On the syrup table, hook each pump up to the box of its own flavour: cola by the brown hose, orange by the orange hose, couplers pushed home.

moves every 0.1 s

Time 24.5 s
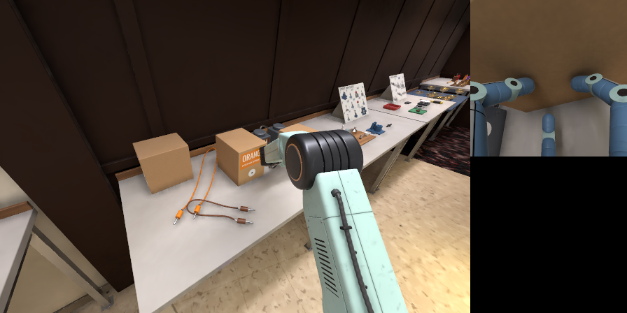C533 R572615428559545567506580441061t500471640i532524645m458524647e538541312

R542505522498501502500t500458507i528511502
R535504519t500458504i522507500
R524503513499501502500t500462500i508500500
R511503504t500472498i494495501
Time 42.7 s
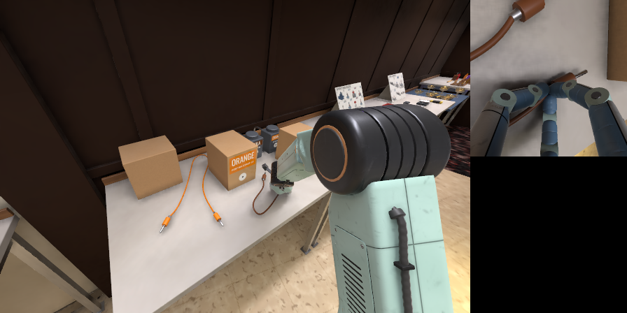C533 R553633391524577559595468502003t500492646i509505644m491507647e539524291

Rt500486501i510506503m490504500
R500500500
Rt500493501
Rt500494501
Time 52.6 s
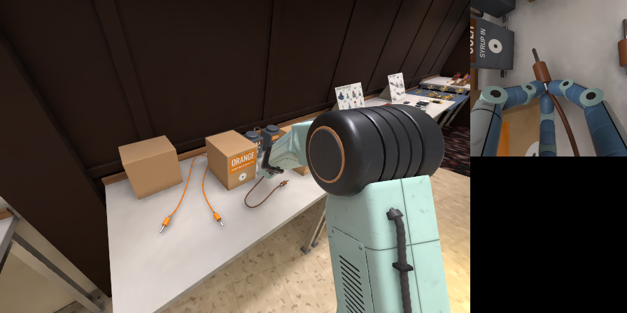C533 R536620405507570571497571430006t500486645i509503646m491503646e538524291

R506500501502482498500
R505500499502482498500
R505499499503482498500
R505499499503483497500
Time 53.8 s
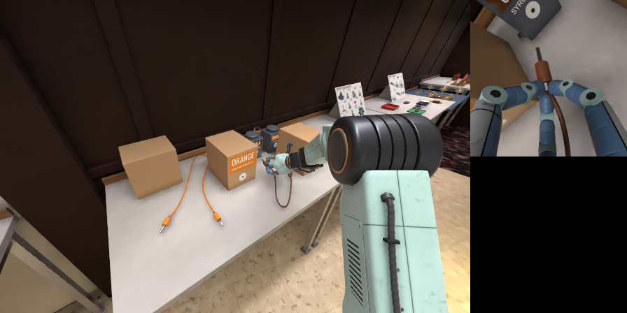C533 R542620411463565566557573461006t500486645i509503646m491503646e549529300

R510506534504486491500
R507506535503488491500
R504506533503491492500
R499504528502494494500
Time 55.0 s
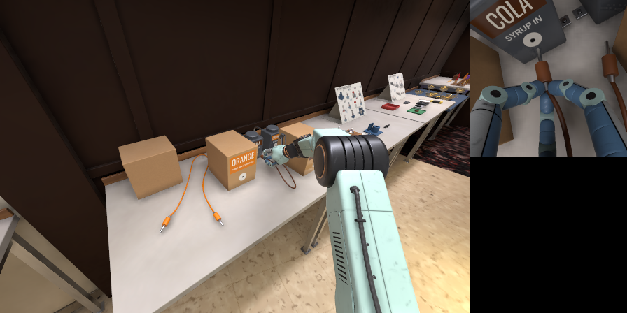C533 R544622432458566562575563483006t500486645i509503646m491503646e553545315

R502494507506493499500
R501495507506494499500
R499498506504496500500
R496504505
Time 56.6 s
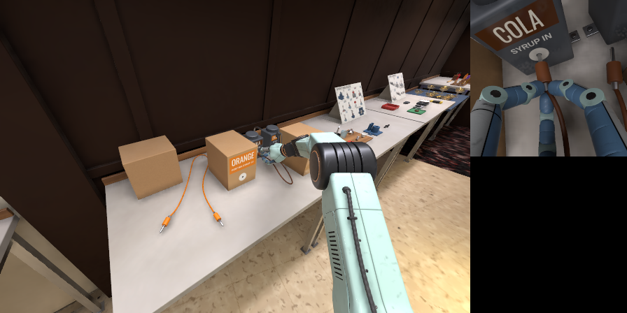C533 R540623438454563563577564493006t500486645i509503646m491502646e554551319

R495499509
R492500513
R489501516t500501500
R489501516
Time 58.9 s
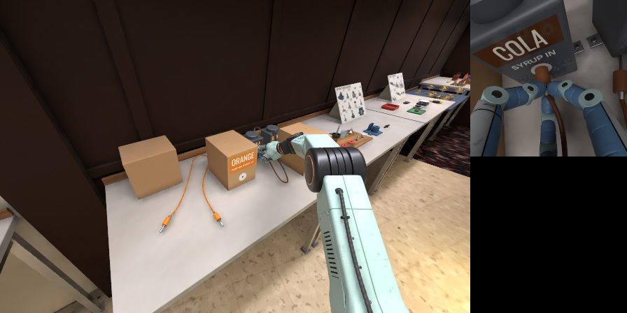C533 R537623444454562563577564493007t500488644i507503646m488507649e553556322

Rt500498500i500502497m505497494
Rt500493502i509507500m496503497
Rt500491503i511508501m495504498
Rt500491503m495504499
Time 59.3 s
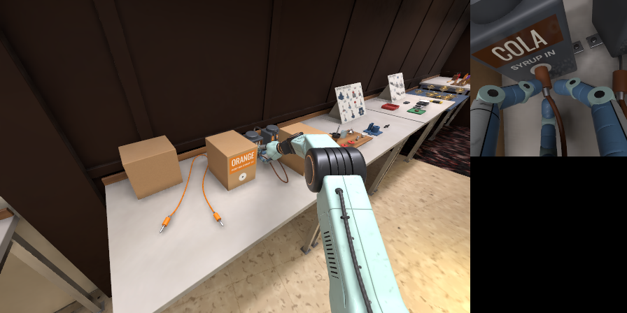C533 R537623444454562563577564493021t500481646i515509646m484509647e553556322

Rt500494502i505503501
Rt500499500i501501500m499500500
R500499499t500501500
R502497497
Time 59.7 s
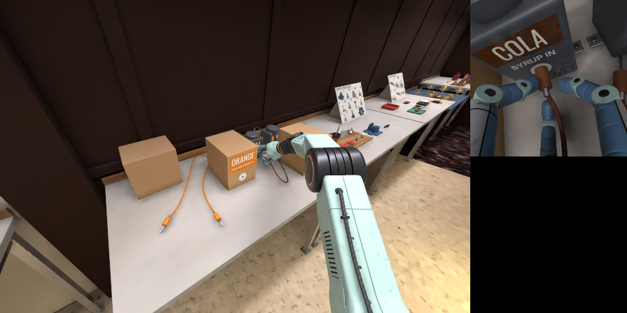C533 R537623443454562563577564493026t500479647i518511646m482510646e553556322

R504495495
R506492491
R508488488
R511485485
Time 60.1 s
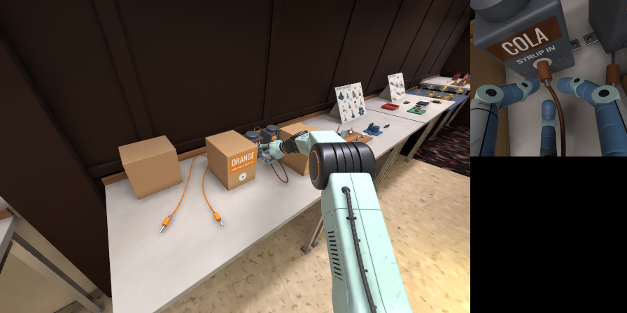C533 R540619440454562563577564493025t500479647i518511646m482510646e554551319

R512485485
R508490490
hold
R500500500
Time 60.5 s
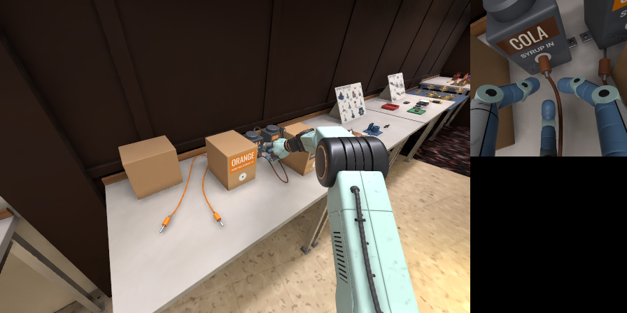C533 R543615436454562563577564493025t500479647i518511646m482510646e555546316

hold
hold
R500500500501499497500
R501500500502498493500
R501500500503496490500
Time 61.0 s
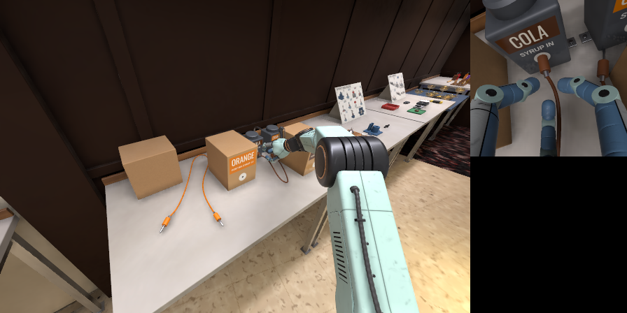C533 R543615436456564564580560495025t500479647i518511646m482510646e554545315

R502501499503495488500
R503501500503495486500
R503501500504495484500
R504501501504495484500
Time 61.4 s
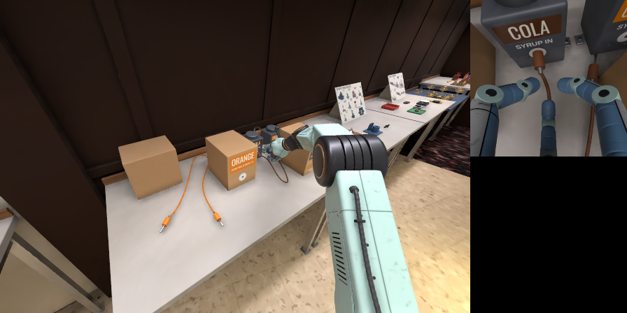C533 R544616436464568564589545503025t500479647i518511646m482510646e552544314

R506500501504494483500
R507501501504494483500
R507501502503495484500
R507501502503495484500
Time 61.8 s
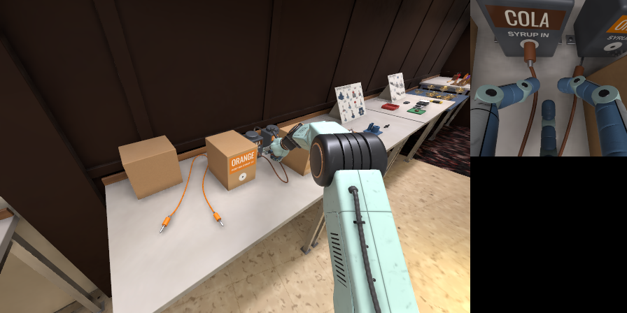C533 R548616436477572565597518514025t500479647i518511646m482510646e550543314

R508501503503494483500
R509502503503494483500
R510502504503494483500
R510503504503495484500
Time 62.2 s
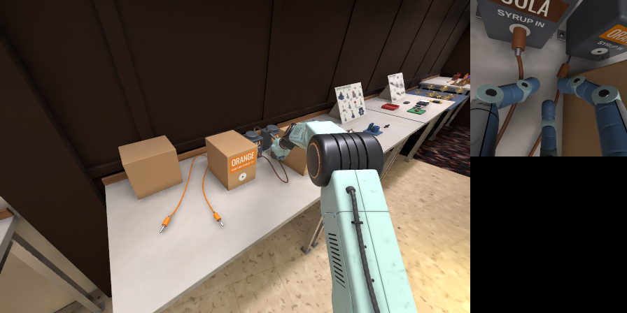C533 R552617438489574567597493523025t500479647i518511646m482510646e549543314

R511503505503495484500
R510504505502495486500
R509504504502496488500
R508503503502497490500
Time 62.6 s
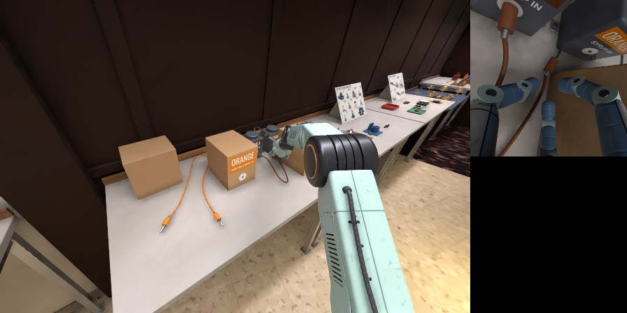C533 R557618440500573569591472530025t500479647i518511646m482510646e548544314

R506502503501498492500
R503502502500499496500
hold
hold
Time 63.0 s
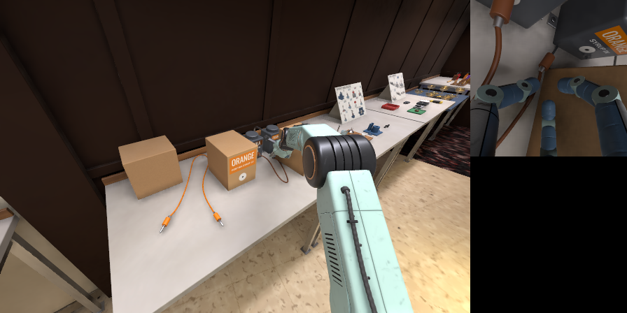C533 R558619441504572569588465531025t500479647i518511646m482510646e548545315

hold
R500507505
R500514510
R500518512
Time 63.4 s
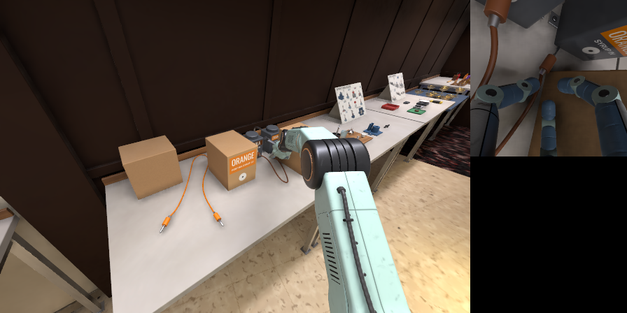C533 R558623443504572569589465531025t500479647i518511646m482510646e548548317

R500516510
R499514506
R499511503
hold
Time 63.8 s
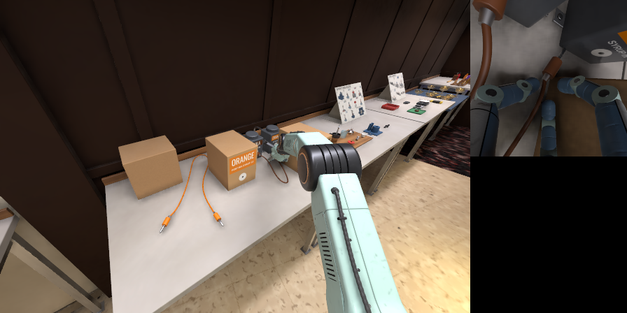C533 R558628446504572569589465531025t500479647i518511646m482510646e548553321

R499502500500499500500
R496502498500495500500
R494502496500491500500
R492502495500488500500
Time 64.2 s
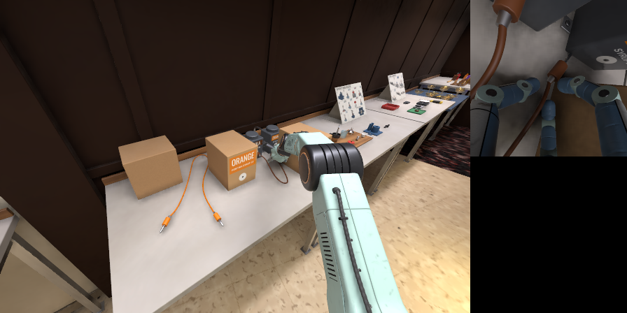C533 R556629445497572569585465539025t500479647i518511646m482510646e549552320

R491501495500487500500t500500499
R493502500501490500500
R495504505501493500500
R498506510500497500500
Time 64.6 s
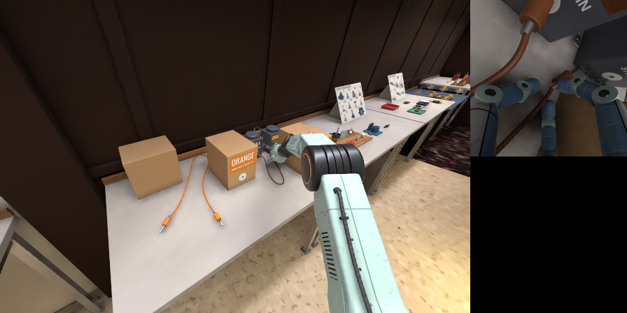C533 R553630445489572569580465549025t500480646i518511646m482510646e550553321

R500506511500501500500t500500501
R500503508t500501500i497498499m503498499
R499501504t500505498i493495497m507496497
Rt500501500i501500500m500501500
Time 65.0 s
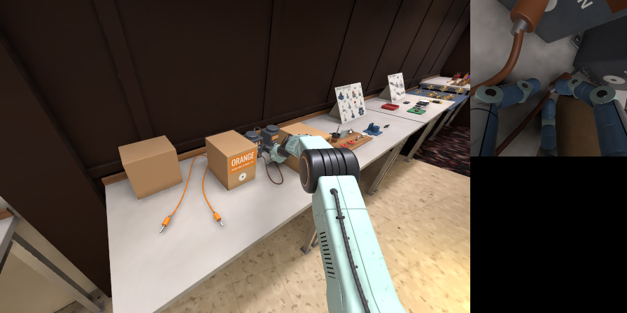C533 R553632448489572569579465550018t500481645i514508645m486508645e551557323

Rt500499501m498502501
hold
hold
R499501503499507500500
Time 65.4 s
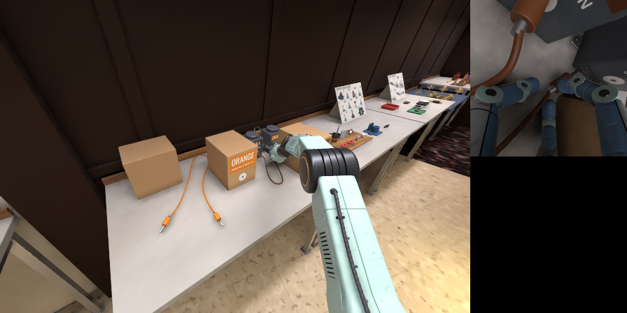C533 R554632448489572569580465549025t500479647i518510646m483510646e551557323

R499502504499512500500
R499503505500513500500
R499504506500513500500
R499504505500509500500
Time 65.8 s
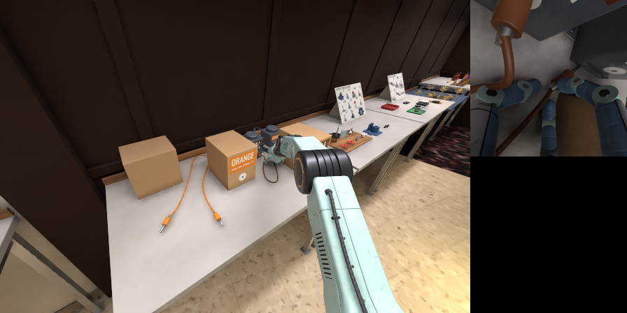C533 R554632449500572569586465536023t500482645i518510646m483510646e548558324

R499504504t500503501i497498500m504498500
R499505503
R500505503t500502501i496498500m503497500
R500505503t500502501i496498500m503497500
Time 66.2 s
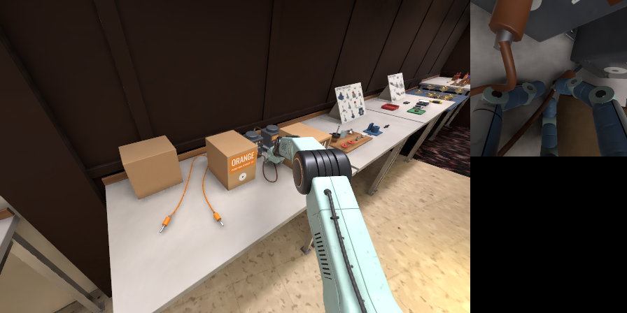C533 R553633449501572570587465535014t500487645i515508646m487509646e547558324

R500506503t500502501i496498500m503497500
R500506503i496498500
R500506502t500501502i496498500m502497501
R500507502t500501502i501500500m502497501
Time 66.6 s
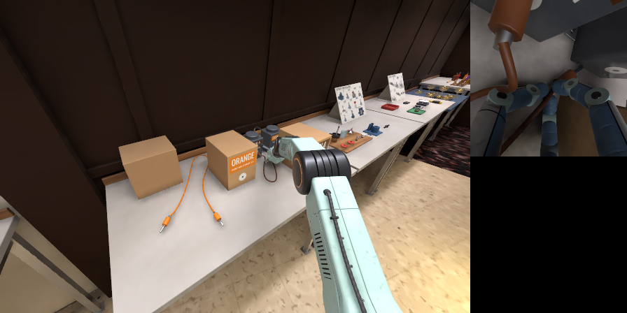C533 R553633450501571570587465535007t500491645i512507647m491507646e547558324

R500508502t500502502m503497501
Rt500503501m504496500
R501508503t500503501m500498500
Rt500505497i490495496m509492494
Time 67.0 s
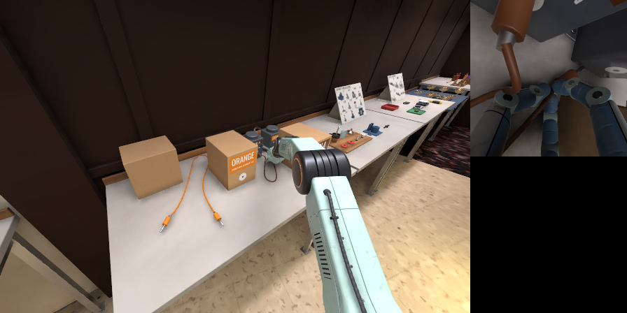C533 R553633449501571570587465535005t500494647i513507646m492508648e547558324

Rt500512492i481489489m518486487
Rt500515490i478488486m522484483
R501507502t500512494i484492491m517487489
R501503502t500507496i490495495m512491493
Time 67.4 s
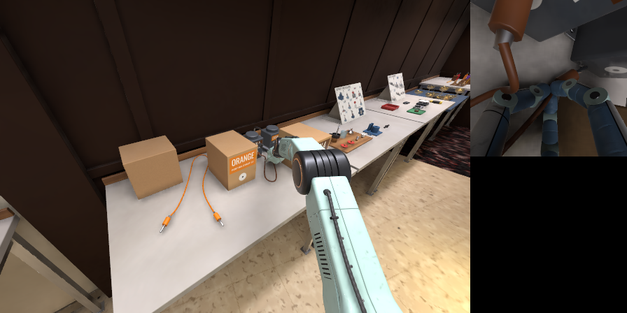C533 R554633449501571570587465535003t500494646i510505645m492507647e547558324

R501498501t500505498i494497497m508493495
R503492498
R504487495t500505498
R504479493i493497497m509492495
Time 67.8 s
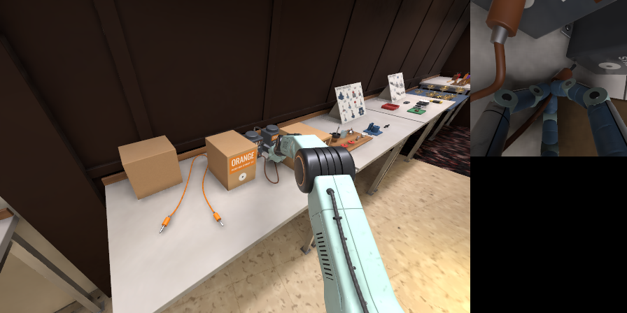C533 R554631448501572570587465535003t500493646i510504646m492507647e547556322

R504476491t500506497i492497496m510492494
R505475489t500507496i491497496m511491493
R505479489t500508496i490496495m512491492
R503487493m513490492
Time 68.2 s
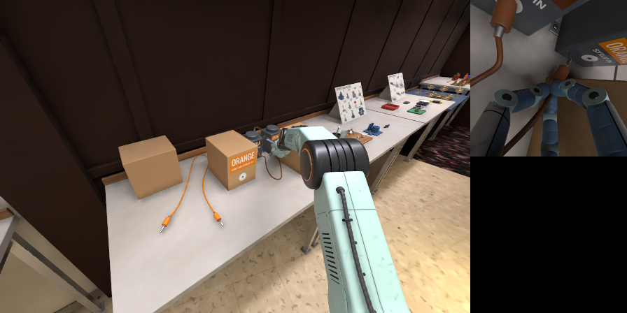C533 R557620443501572570587465534002t500493646i510504645m492507647e548548318

hold
hold
hold
hold
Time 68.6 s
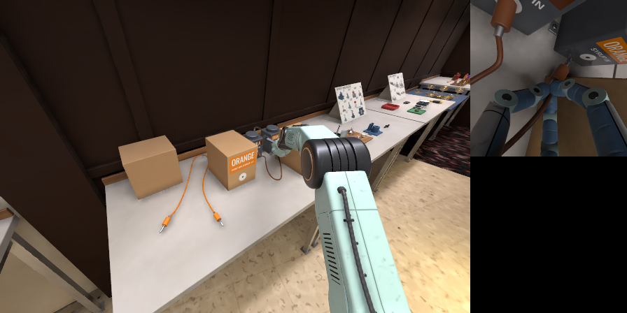C533 R557620443502572569587465534002t500493646i510504646m492507647e548547317

R501500489
R502499478500499500500
R504498470501498500500
R507500467501498499500
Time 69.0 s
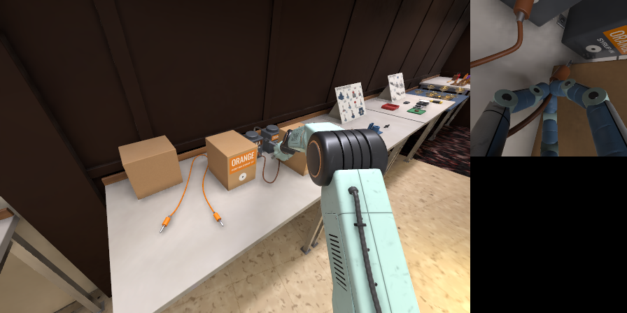C533 R558619433500571570587465535002t500493646i510504646m492507647e548540311

R510501469500498499500
R510500473500498499500t500509495i489495494m514490491
R511500475500498499500i490496495m513490492
R512501477500498499500
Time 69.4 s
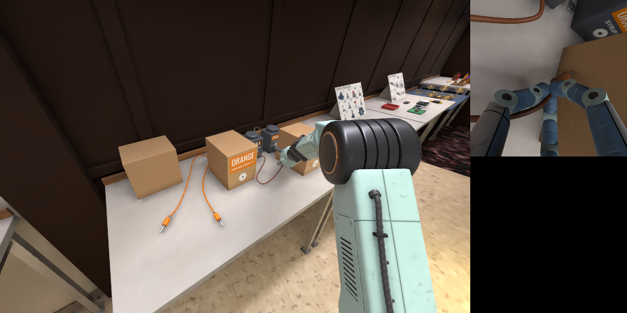C533 R562619422500571571585463537002t500493646i509504646m492507648e548532303

R513501478500498500500
R513501477500497500500
R514501476500497499500
R515501474501497499500
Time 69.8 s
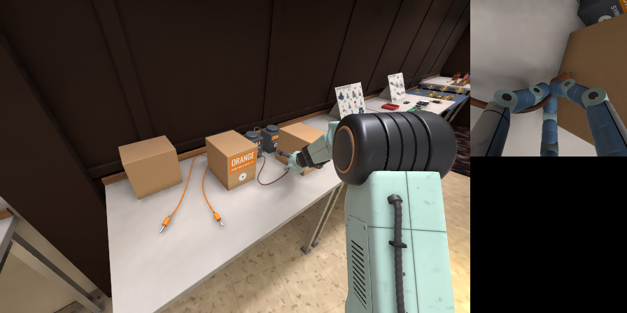C533 R568619412498570571583462540002t500493646i509504646m492507648e550527298

R517501471501497499500
R519501468501496499500
R520501464501495499500
R521501463501495498500
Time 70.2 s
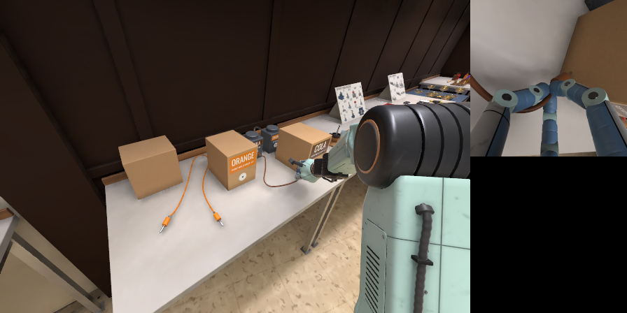C533 R576620397495569572580460544002t500493646i509504646m492507648e552522290

R523501464501494498500
R526502467502492497500
R530502477503488496500
R534502490504485495500
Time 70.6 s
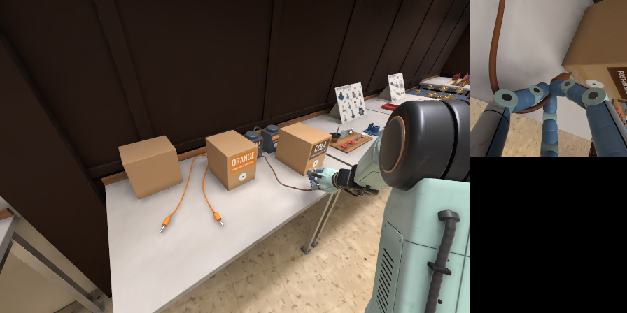C533 R586620386489567574573455551002t500493646i509504646m492507648e556520286

R534503503504484495500
R533503512505483495500t500511494i488495493m516489490
R531503516505483495500t500512493i486493491m518488488
R529502517505484494500t500514492i483492489m520486486
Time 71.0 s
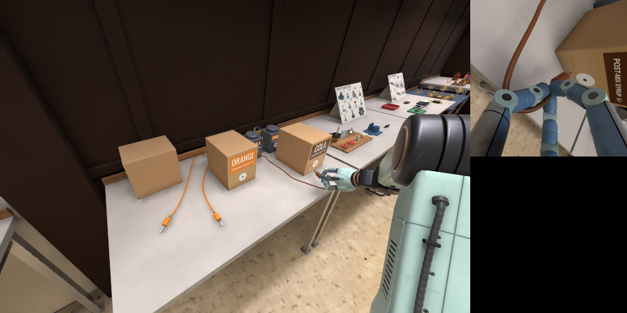C533 R601621390474563574552445565002t500493646i509504645m492507647e569527293

R528502517505484494500t500516490i481491487m522485483
R527502518505484495500t500518489i479490485m524484481
R526503518505484495500t500519488i478489484m525483480
R523504518505485495500
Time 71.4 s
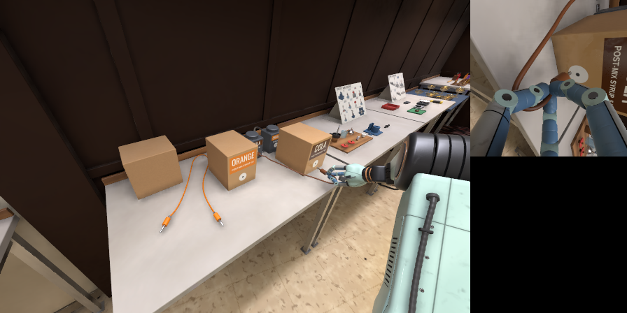C533 R611622398462560571532437571002t500493646i509504645m492507647e581537300

R520504516504489496500
R516503514503492497500
R510502508501495498500
hold
